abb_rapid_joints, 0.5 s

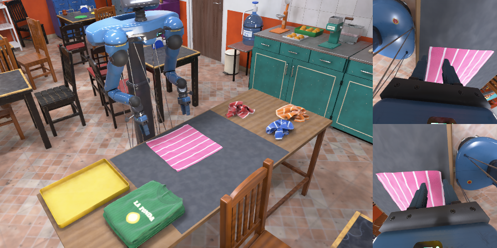R joints -2 -41 143 1 -84 -88, 257 -204 892, 31 3 -95, -95 0 -31, 40. L joints -21 -39 143 -1 -84 -70, 259 151 894, 31 -10 -95, 95 0 31, 40. Torso joints 708. Base. Camera 1628 -953 1981, -65 52 -56, 64 76 -3
T_ROB_R: MoveAbsJ [-2.1,-41.2,143.1,1.2,-83.6,-88.0], vmax, fine, tool0;
T_ROB_R: g_MoveTo 40.4;
T_ROB_L: MoveAbsJ [-21.0,-39.2,142.6,-1.0,-84.4,-70.3], vmax, fine, tool0;
T_ROB_L: g_MoveTo 40.0;
Set_torso [708.1];
Set_base [0.0,0.0,0.0];

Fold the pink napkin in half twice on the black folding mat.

T_ROB_R: MoveAbsJ [-6.6,-33.3,134.5,-0.7,-94.0,-80.4], vmax, fine, tool0;
T_ROB_R: g_MoveTo 42.4;
T_ROB_L: MoveAbsJ [-22.9,-28.4,132.2,-1.2,-96.8,-69.3], vmax, fine, tool0;
T_ROB_L: g_MoveTo 45.7;
Set_base [-0.1,0.0,0.0];
